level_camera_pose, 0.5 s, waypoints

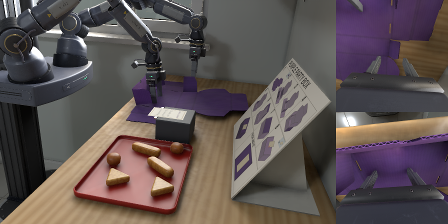R -28 421 1196, 14 99 -3, 22 0 98, 85. L 139 337 1327, 0 100 0, 19 0 98, 62. Base. Camera 437, 2 38 93, 100 -5 0
R493605549514599497522500598085 L535584582500600500519500598062 B500500500

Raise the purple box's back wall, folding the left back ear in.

R493608549513599497522500598085 L535590579495600498519503598056
